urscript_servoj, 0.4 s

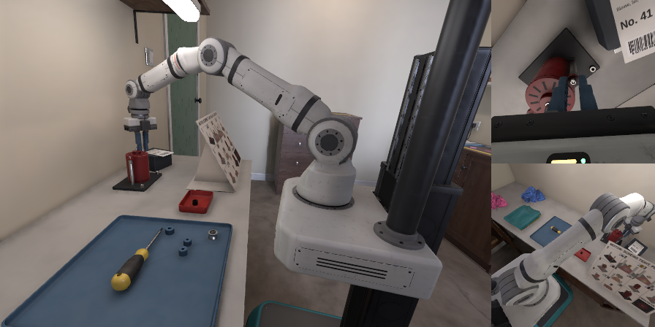R joints 14 56 57 0 67 13, 749 -174 912, 0 0 -100, -45 -89 0, 15. Torso joints 484. Base. Camera 156 613 1164, 19 -93 -31, -97 -22 6
servoj([0.2478, 0.9838, 0.9874, 0.0009, 1.1653, 0.2237])
rq_move(220)
set_torso([0.484])
set_base([0.000, 0.000, 0.0000])

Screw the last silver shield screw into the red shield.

servoj([0.2494, 0.9877, 0.9799, 0.0046, 1.1710, -0.2484])
